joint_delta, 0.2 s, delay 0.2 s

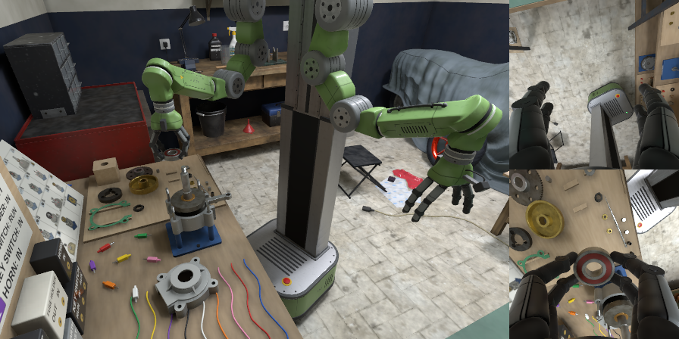R joints -10 -13 58 68 118 150 -12, 478 -128 189, 0 0 -100, -76 65 0, 45, tips 19 -30 146, 18 31 147, -18 30 146, -18 -31 146. L joints 85 -17 52 76 58 -145 121, 115 573 157, 0 0 -100, 85 -53 0, 126, tips 18 74 147, 18 -74 147, -18 -74 147, -18 74 147. Torso joints 801. Base. Camera 864 680 645, -58 -62 -52, -73 69 -1

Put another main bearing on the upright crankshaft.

R401621533376434580530485t499517495i500474492m500476492r500525492 L501500500500501500499500 B500500500
